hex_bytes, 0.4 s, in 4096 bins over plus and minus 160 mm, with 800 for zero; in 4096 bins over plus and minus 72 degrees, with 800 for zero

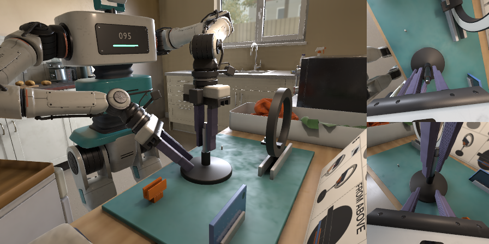R 2 297 592, 71 70 0, 1 0 -100, 50. L 55 243 591, 0 100 0, 65 0 -76, 32. Base. Camera 1161, -1 29 96, 100 4 0

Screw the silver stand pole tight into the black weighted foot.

8008008008008008009BF7FE7F97FB800801727BFD800800800
